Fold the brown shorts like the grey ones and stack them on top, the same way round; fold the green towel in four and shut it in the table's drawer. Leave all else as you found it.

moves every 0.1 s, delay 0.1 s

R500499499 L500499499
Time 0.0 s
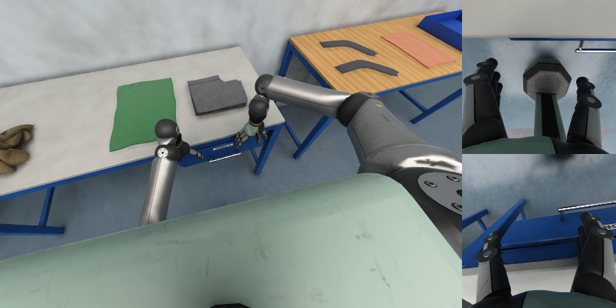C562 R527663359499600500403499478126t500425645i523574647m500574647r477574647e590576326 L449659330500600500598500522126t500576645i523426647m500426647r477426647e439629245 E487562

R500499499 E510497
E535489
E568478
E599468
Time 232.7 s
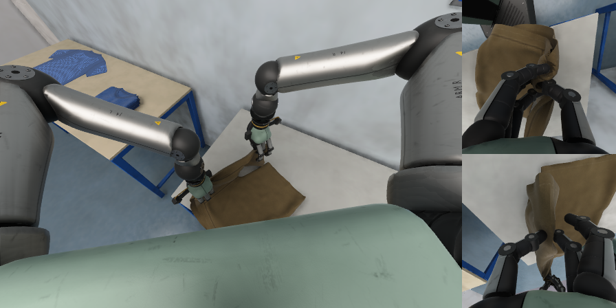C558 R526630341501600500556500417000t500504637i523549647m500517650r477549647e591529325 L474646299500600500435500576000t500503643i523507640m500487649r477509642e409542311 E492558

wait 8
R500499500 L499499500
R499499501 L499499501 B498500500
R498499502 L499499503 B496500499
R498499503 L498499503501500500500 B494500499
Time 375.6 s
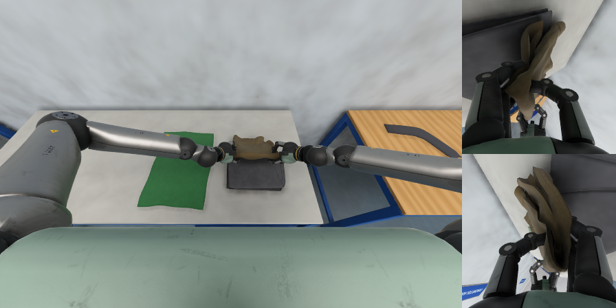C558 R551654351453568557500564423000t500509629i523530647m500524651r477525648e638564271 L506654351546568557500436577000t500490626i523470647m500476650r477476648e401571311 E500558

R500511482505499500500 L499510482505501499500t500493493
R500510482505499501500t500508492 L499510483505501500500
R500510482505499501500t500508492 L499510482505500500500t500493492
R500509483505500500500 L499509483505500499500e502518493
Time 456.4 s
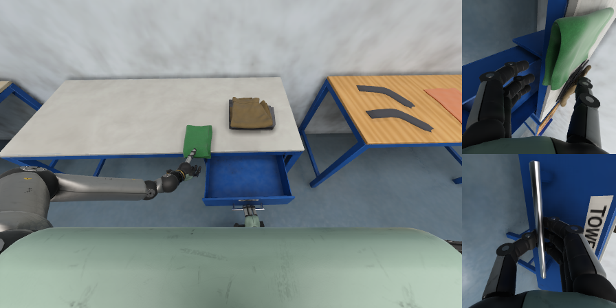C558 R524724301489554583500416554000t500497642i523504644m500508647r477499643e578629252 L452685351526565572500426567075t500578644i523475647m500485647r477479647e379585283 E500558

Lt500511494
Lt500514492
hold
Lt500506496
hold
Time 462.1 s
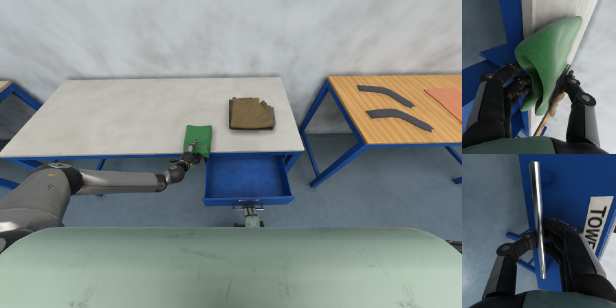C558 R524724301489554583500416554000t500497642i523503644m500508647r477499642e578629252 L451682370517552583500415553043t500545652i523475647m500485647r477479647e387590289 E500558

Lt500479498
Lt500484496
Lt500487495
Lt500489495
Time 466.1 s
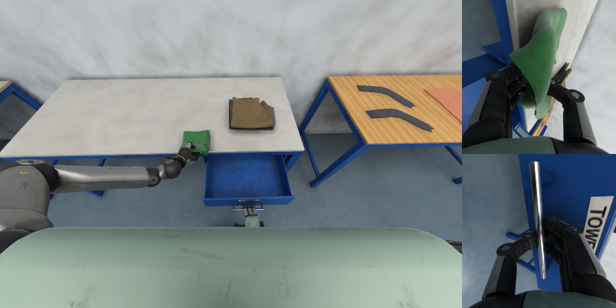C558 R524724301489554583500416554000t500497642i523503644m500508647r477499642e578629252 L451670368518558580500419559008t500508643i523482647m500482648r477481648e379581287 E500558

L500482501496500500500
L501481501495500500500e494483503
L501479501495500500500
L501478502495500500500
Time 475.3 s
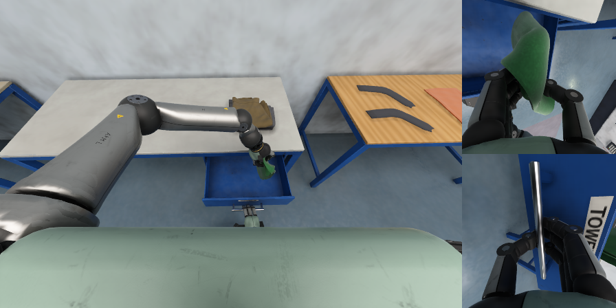C558 R524724300489554583500416554000t500497642i523503644m500509647r477499643e578629251 L543659343542590509590457502007t500503640i523480648m500478649r477479648e444567323 E500558

L502517498501501500500
L501517499
L500515499
L500514498501501499500
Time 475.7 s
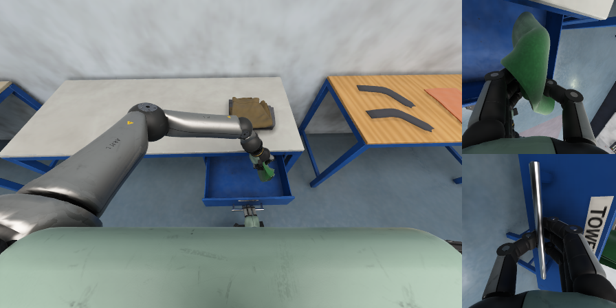C558 R524724300489554583500416554000t500497642i523503644m500509647r477499643e578629251 L544669343542590509591458501007t500503640i523480648m500478649r477479648e448572321 E500558

L499513499
L499507498500501500500
L499501499
L499498499
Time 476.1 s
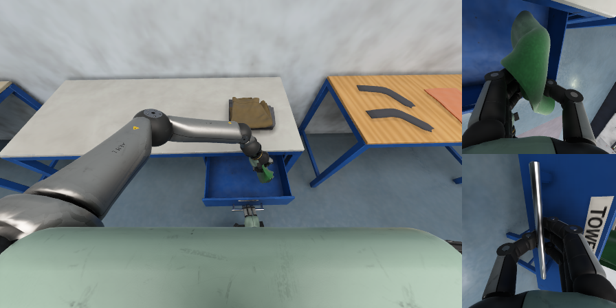C558 R524724300489554583500416554000t500497642i523503644m500509647r477498643e578629251 L545673343542590508591457500007t500503640i523480648m500478649r477479648e449574320 E500558

hold
hold
hold
hold
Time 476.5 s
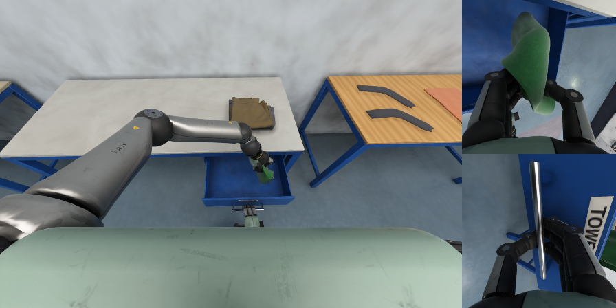C558 R524724300489554583500416554000t500497642i523503644m500509647r477498643e578629251 L545673343542590508591457500007t500503640i523480648m500478649r477479648e449574320 E500558

L498498498
hold
hold
hold
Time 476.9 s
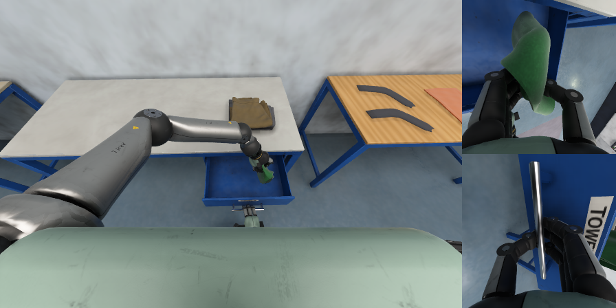C558 R524724300489554583500416554000t500497642i523503644m500509647r477498643e578629251 L544673343542590508591457500007t500503640i523480648m500478649r477479648e448574320 E500558

Rr500495497
hold
hold
hold
Rr500496498
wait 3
L504499498
L509499498
L511499497
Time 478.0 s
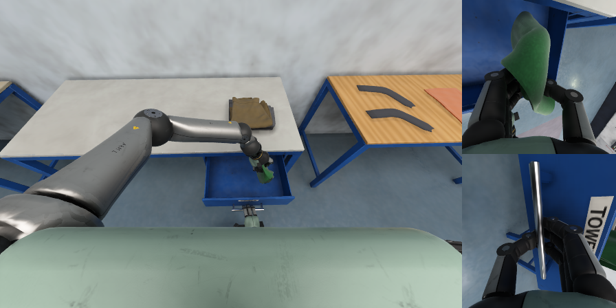C558 R524724300489554583500416554000t500497642i523503644m500509647r477498642e578629251 L545673343542590508591457500007t500503640i523480648m500478649r477479648e449574320 E500558

L510500497
L510501497
L509502497500500499500
L509503497
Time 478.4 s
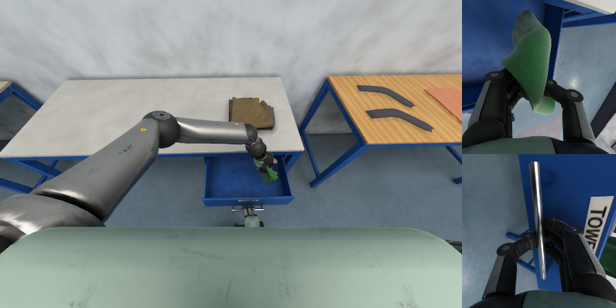C558 R524724300489554583500416554000t500497642i523503644m500509647r477498642e578629251 L551674342542590508590457500007t500503640i523480648m500478649r477479648e455576319 E500558

L507504497500501499500
L504504497
L502505497
L500507497500500499500
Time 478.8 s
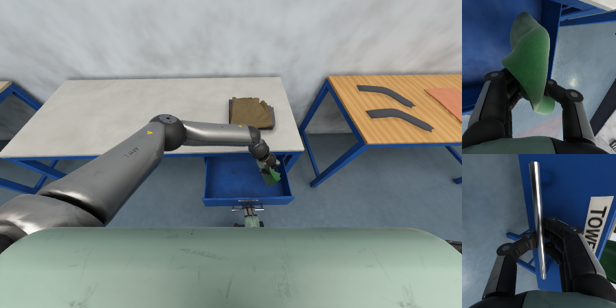C558 R524724300489554583500416554000t500497642i523503644m500509647r477498642e578629251 L554677341543590507590456500007t500503640i523480648m500478649r477479648e458577317 E500558

L497510498
L494512498501500499500
L493513498
L492513498500500498500
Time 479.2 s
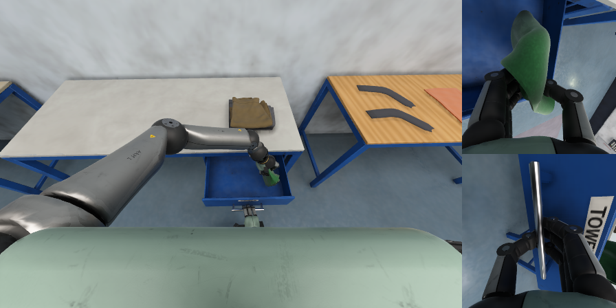C558 R524724300489554583500416554000t500498642i523503644m500509647r477498642e578629251 L553682341544589508590455500007t500503640i523480648m500478649r477479648e457581316 E500558

L492512498
L491512498
L490511499501500499500
L488511499501501498500
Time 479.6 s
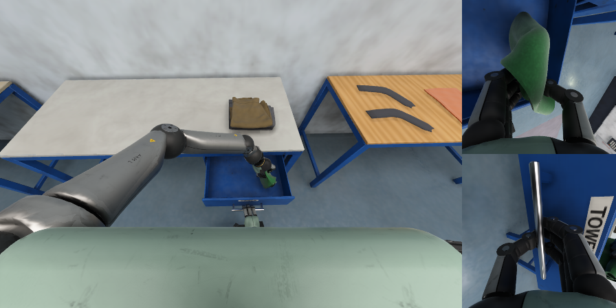C558 R524724300489554583500416554000t500498642i523503644m500509647r477498642e578629251 L550687341546589507589454500007t500503640i523480648m500478648r477479648e456584315 E500558

L487511498
L487511499500500498500
L486511499
L486511499501500499500
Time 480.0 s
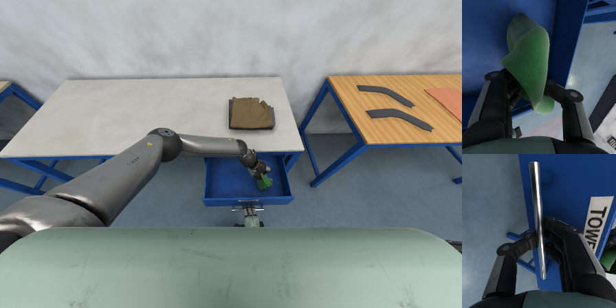C558 R524724300489554583500416554000t500498642i523503644m500509647r477498642e578629251 L545694341548587507588452500007t500503640i523480648m500478648r477479648e451587314 E500558

L486510499501500498500
L486510499
L486511498
L486511499500501499500
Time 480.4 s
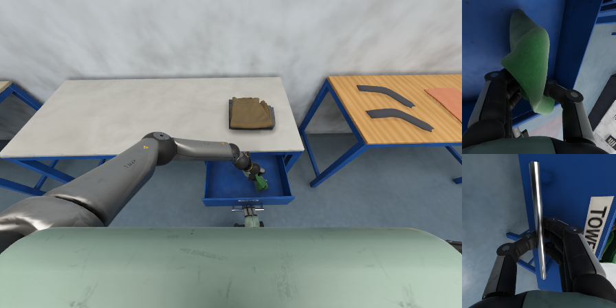C558 R524724300489554583500416554000t500498642i523503644m500509647r477498642e578629251 L539699341550587507587450500007t500503640i523480648m500478648r477479648e447590313 E500558

L486510499500500498500
L486510499501500498500
L486510498
L487510499500500499500
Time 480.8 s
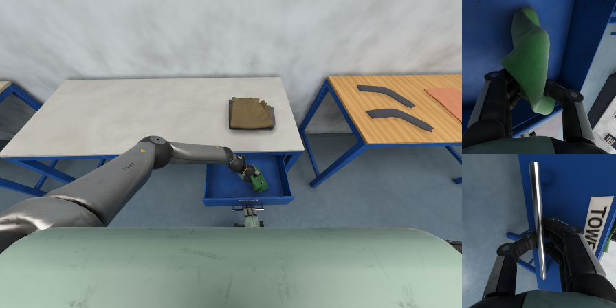C558 R524724300489554583500416554000t500498642i523503644m500509647r477498642e578629251 L533704341551586507586449500007t500503640i523480648m500478648r477479648e443593311 E500558

L487509499500500498500
L486510499
L486510499501500499500
L487508499
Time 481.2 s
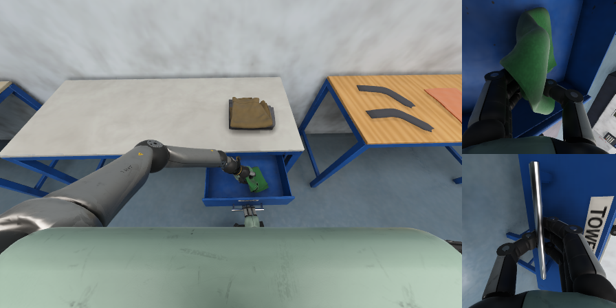C558 R524724300489554583500416554000t500498642i523503644m500509647r477498642e578629251 L528709341553585507585447500007t500503640i523480648m500478648r477479648e440595309 E500558

L487508499500500498500
L487508499
L487507498m500517495
L488506499501501499500
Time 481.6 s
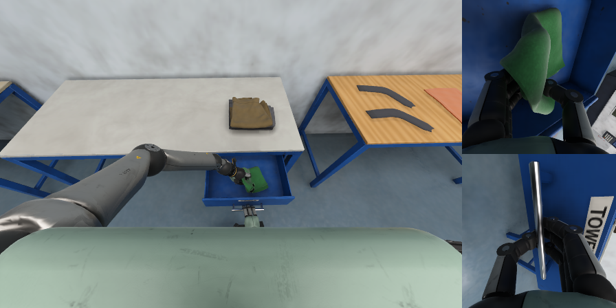C558 R524724300489554583500416554000t500498642i523503644m500509647r477498642e578629251 L522713341554584507584446500007t500503640i523480648m500478648r477479648e437597308 E500558

L488506499
L488506499500500499500
L488506499
L489505499500500499500
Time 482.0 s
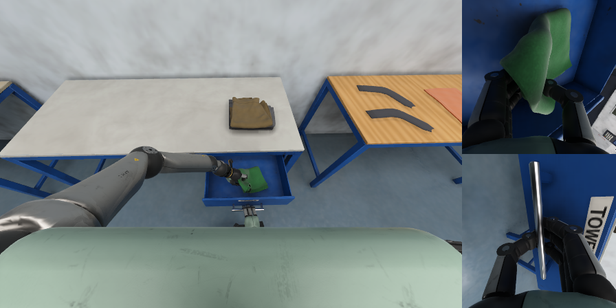C558 R524724300489554583500416554000t500498642i523503644m500509647r477498642e578629251 L517716341555583507583445500007t500503640i523480648m500478648r477479648e435599306 E500558

L490504499501500498500
L490505499
L490504499
L491503499500500499500
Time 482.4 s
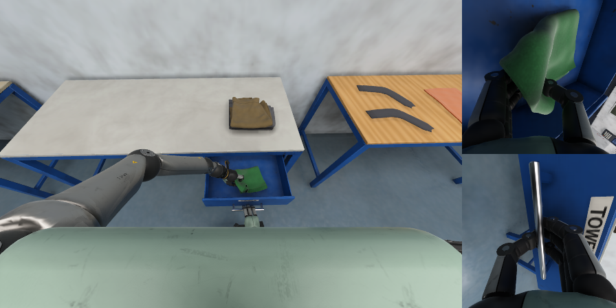C558 R524724300489554583500416554000t500498642i523503644m500509647r477498642e578629251 L513719341556582508582443500007t500503640i523480648m500478648r477479648e433600305 E500558

L491503498
L492503498
L493502499
L496501499
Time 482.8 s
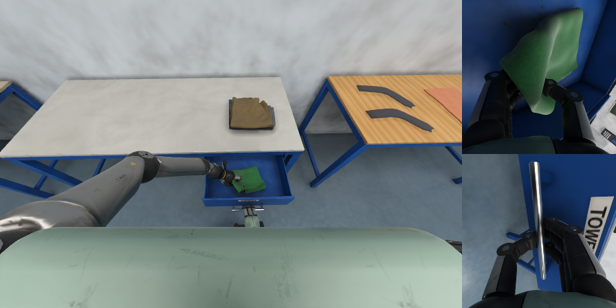C558 R524724300489554583500416554000t500498642i523503644m500509647r477498642e578629251 L510721341557582507582443500007t500503640i523480648m500478648r477479648e432601304 E500558

hold
hold
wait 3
L500498500
hold
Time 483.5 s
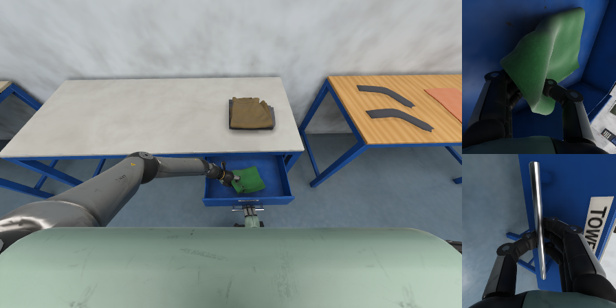C558 R524724300489554583500416554000t500498642i523503644m500509647r477498642e578629251 L509721341557582507582443500007t500503640i523480648m500478648r477479648e432601304 E500558

L500499499
hold
hold
L498499499500501500500
L496499499500502501500
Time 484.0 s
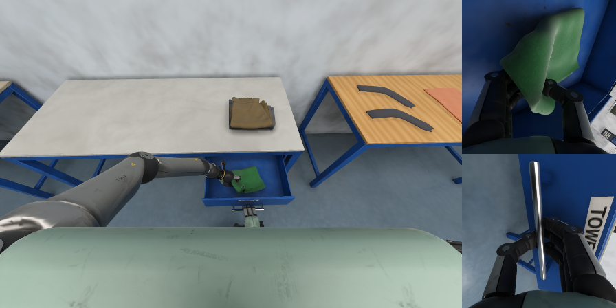C558 R524724300489554583500416554000t500498642i523503644m500509647r477498642e578629251 L509721341557582507582443500007t500503640i523480648m500478648r477479648e432601304 E500558

L495500500500503502500
L494500499500504502500
L494500499501504503500
L493501500501504503500
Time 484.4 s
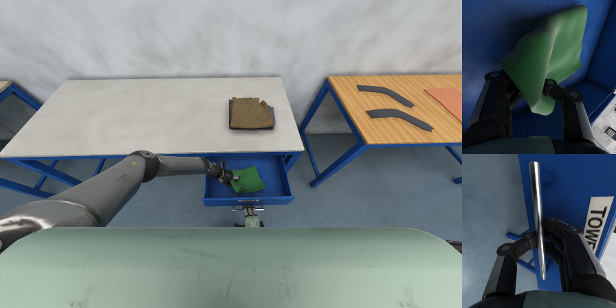C558 R524724300489554583500416554000t500498642i523503644m500509647r477498642e578629251 L507722341555584504584445496007t500503640i523480648m500478649r477480648e433600305 E500558

L493501499500504503500
L491501500500504504500
Ri500493497 L492501500501505504500
L492501499501505504500
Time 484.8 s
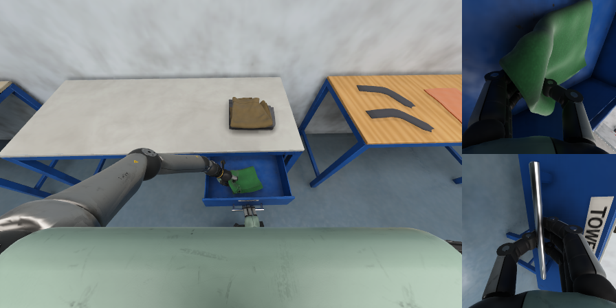C558 R524724300489554583500416554000t500498642i523503644m500509647r477498642e578629251 L504722341551586502586449492007t500503640i523480648m500478649r477480648e434599306 E500558

L492501499500504503500
L492501500500504503500
L493501500501504503500
L494501500501504503500m500517495
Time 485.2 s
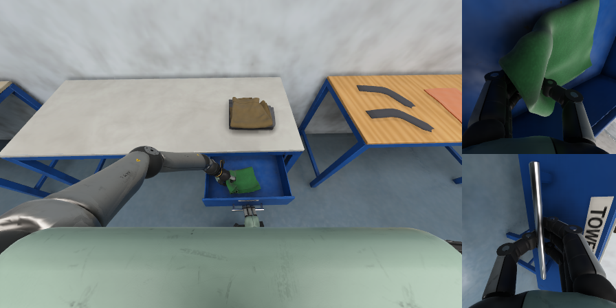C558 R524724300489554583500416554000t500498642i523502644m500509647r477498642e578629251 L501724342546589499588454485007t500502639i523480648m500477649r477480648e437598307 E500558

L493501500501503503500
L494501499501503502500
L495501499501503502500
L496500499
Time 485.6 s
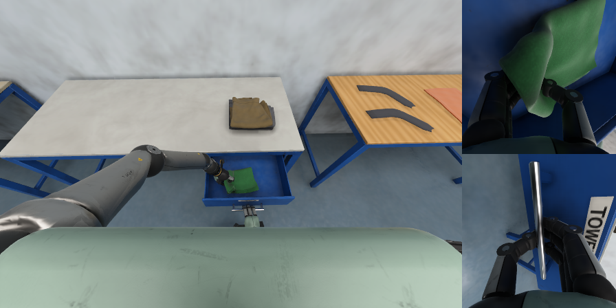C558 R524724300489554583500416554000t500498642i523502644m500509647r477498642e578629251 L498725342543590498589458481007t500502639i523480648m500477649r477480648e438597308 E500558

L498499499500501501500
hold
L499499499
hold
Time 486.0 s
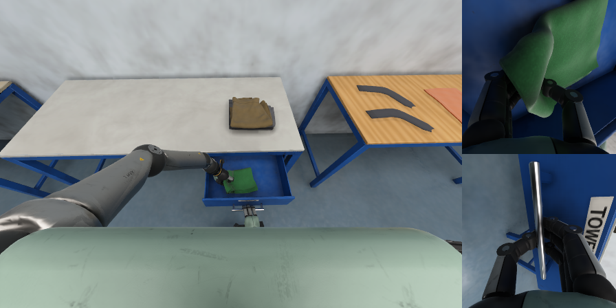C558 R524724300489554583500416554000t500498642i523502644m500509647r477498642e578629251 L498725342541591497589459480007t500502639i523480648m500477649r477480648e438597308 E500558

hold
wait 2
L499500498
hold
hold
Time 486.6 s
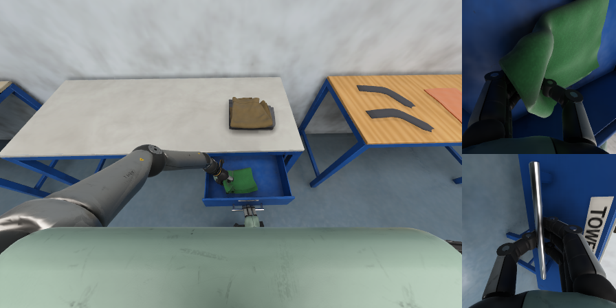C558 R524724300489554583500416554000t500498642i523502644m500509647r477498642e578629251 L497725342541591497589459480007t500502639i523480648m500477649r477480648e438598308 E500558

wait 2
Lt500522506i500491499m500493498r500492498
Lt500525507
Lt500527508i500491499m500493498r500491499
Ri500493496 Lt500528505i500494499r500494500
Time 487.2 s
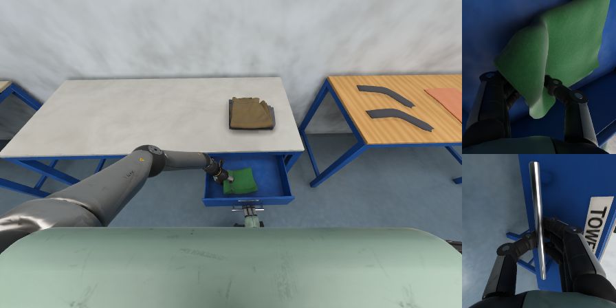C558 R524724300489554583500416554000t500498642i523502644m500509647r477498642e578629251 L497725342541591497589459480032t500521645i523472647m500471647r477473647e438598308 E500558

Lt500527502
Lt500524499
Lt500521497
hold
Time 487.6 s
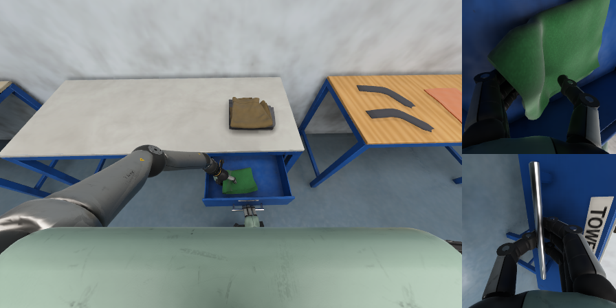C558 R524724300489554583500416554000t500498642i523502644m500509647r477498642e578629251 L497725342541591497589459479061t500548647i523469646m500469647r477469647e438598308 E500558

hold
L498498499500499500500
L497499499501498501500
L497499499501498502500
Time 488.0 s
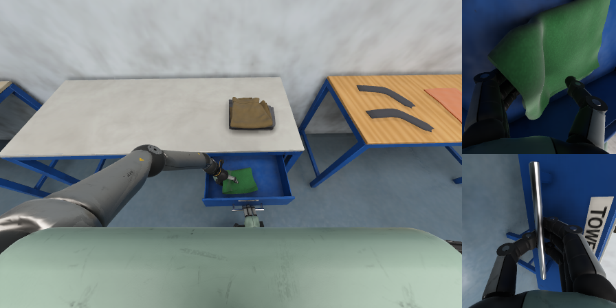C558 R524724300489554583500416554000t500498642i523502644m500509647r477498642e578629251 L496725342541591498589460481069t500556645i523469646m500469647r477469647e437597308 E500558

L497499499500498502500
L496499500500498502500
L496499499501498501500
L496499499501497501500
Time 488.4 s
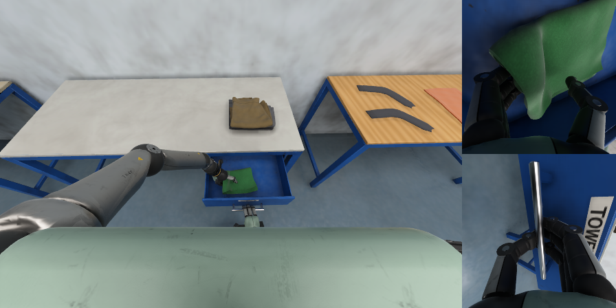C558 R524724300489554583500416554000t500498642i523502644m500509647r477498642e578629251 L495725342538592500591462483069t500556645i523469646m500469647r477469647e437597308 E500558

L495499500501497502500
L494499500500497503500
L494499500500496503500
L494499499501496502500
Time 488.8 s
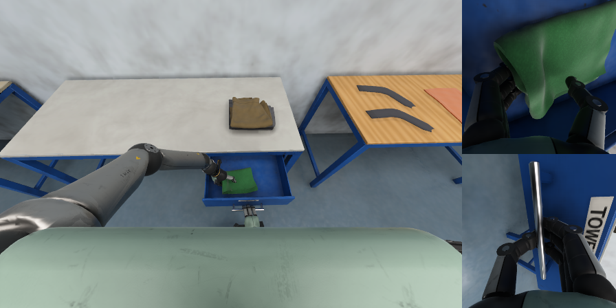C558 R524724300489554583500416554000t500498642i523502644m500509647r477498642e578629251 L493726343535594502593466488069t500556645i523469646m500469647r477469647e436596308 E500558

L494499499501496503500
L493499500501496503500
L493499500500496503500
L491499500500495504500
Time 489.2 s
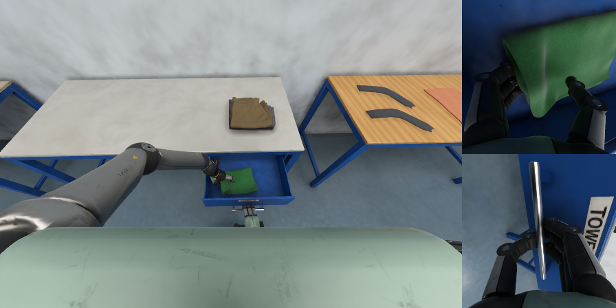C558 R524724300489554583500416554000t500498642i523502644m500509647r477498642e578629251 L490726343530595505595470493069t500556645i523469646m500469647r477469647e434596309 E500558

L492499500500495504500
L493498500500496504500
L495496500500497503500e499500499
L497490499501498502500e493499501
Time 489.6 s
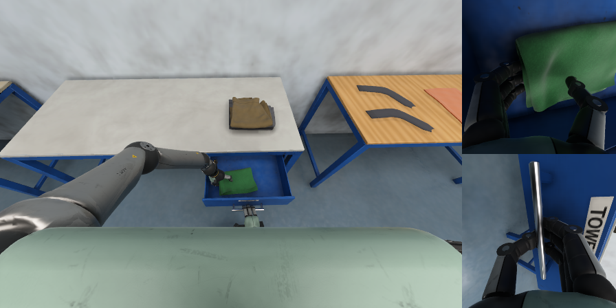C558 R524724300489554583500416554000t500498642i523502644m500509647r477498642e578629251 L487725344525597507597475499069t500556645i523469646m500469647r477469647e433595309 E500558

L497485497500500502500e489494503
L499479499500500501500
L499477498
L499473498500498500500
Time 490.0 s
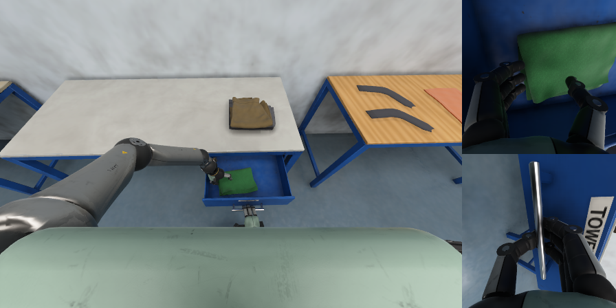C558 R524724300489554583500416554000t500498642i523502644m500509647r477498642e578629251 L487717343523597507597477500069t500556645i523469646m500469647r477469647e427591311 E500558

L498471497500497500500
L498467498500497499500
L499465497500498499500
L499465497500498500500
